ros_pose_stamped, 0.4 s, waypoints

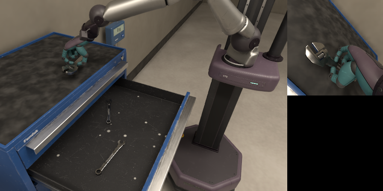R 418 -617 218, 0 0 -100, 26 -97 0, 5, tips 21 32 107, 22 61 107, 6 45 63, -10 43 56, -22 42 51. Camera 1016 -75 659, -74 -29 -61, -40 92 5
pose: {position: {x: 0.4177, y: -0.6171, z: 0.2184}, orientation: {x: -0.991, y: -0.130, z: 0.000, w: 0.001}}
gripper: {position: 0.0054}
thumb: {thumb_x: 0.0208, thumb_y: 0.0324, thumb_z: 0.1072}
index: {index_x: 0.0223, index_y: 0.0610, index_z: 0.1069}
middle: {middle_x: 0.0063, middle_y: 0.0447, middle_z: 0.0631}
ring: {ring_x: -0.0100, ring_y: 0.0430, ring_z: 0.0561}
little: {little_x: -0.0221, little_y: 0.0423, little_z: 0.0508}

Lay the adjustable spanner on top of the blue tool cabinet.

pose: {position: {x: 0.4186, y: -0.6190, z: 0.1989}, orientation: {x: -0.992, y: -0.130, z: -0.001, w: -0.001}}
gripper: {position: 0.0000}
thumb: {thumb_x: 0.0226, thumb_y: 0.0519, thumb_z: 0.0950}
index: {index_x: 0.0210, index_y: 0.0450, index_z: 0.0977}
middle: {middle_x: 0.0063, middle_y: 0.0447, middle_z: 0.0630}
ring: {ring_x: -0.0101, ring_y: 0.0429, ring_z: 0.0560}
little: {little_x: -0.0216, little_y: 0.0419, little_z: 0.0511}
